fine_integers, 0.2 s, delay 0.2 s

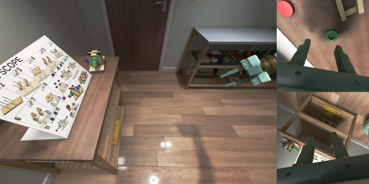R 605 -387 894, 20 61 -77, -78 -38 -50, 36. L 507 615 824, 9 -6 -99, 58 81 0, 53. Base. Head 3 48. Camera 214 4 1222, 67 3 -74, 5 -100 0
60499,-38671,89387,-21622,11584,1596,3593,50702,61470,82365,9256,28895,-491,5253,0,0,0,516,8331

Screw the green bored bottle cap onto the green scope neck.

60516,-38681,89343,-21633,11574,1589,3593,50706,61847,82271,9273,28880,-451,5253,-1,-2,-1,516,8331
